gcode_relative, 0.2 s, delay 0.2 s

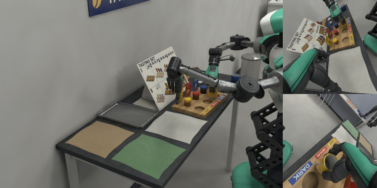R 404 -52 912, 0 0 -100, 18 98 0, 48, tips 15 14 124, 24 77 125, 6 78 125, -10 42 56, -22 42 51. L 595 307 1022, 0 0 -100, 0 100 0, 96, tips 15 12 123, 21 -106 124, 4 -106 125, -13 -107 122, -28 -104 102. Base. Camera 523 1688 1676, 16 -89 -42, -99 -17 -3

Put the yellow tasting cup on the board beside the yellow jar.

T1 G91 G1 X15.0 Y34.0 Z0.3 A0.0 B0.0 C0.0 S33.5
